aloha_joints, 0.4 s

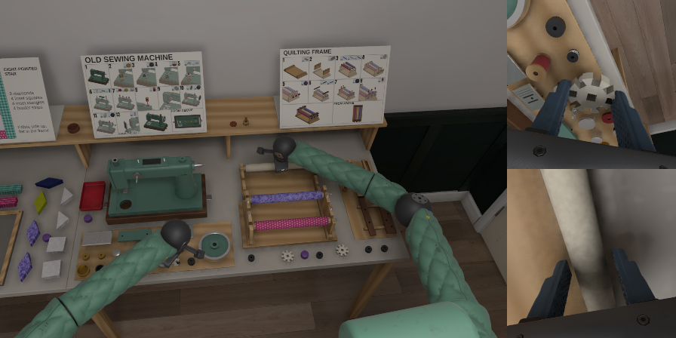R joints 74 14 -82 66 -122 75 -36, 1006 34 43, 34 0 -94, 94 0 34, 46. L joints 84 81 -94 130 -110 85 -78, 577 459 126, 13 17 -98, -79 62 0, 44. Torso joints 631. Base. Camera -58 310 1391, 61 -10 -78, -11 -99 4
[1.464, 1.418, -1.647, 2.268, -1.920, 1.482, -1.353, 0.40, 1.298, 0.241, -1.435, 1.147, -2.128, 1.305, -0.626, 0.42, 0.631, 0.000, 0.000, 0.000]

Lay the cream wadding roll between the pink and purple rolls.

[1.465, 1.418, -1.647, 2.268, -1.920, 1.482, -1.353, 0.31, 1.291, 0.234, -1.438, 1.131, -2.133, 1.292, -0.631, 0.42, 0.631, 0.000, 0.000, 0.000]
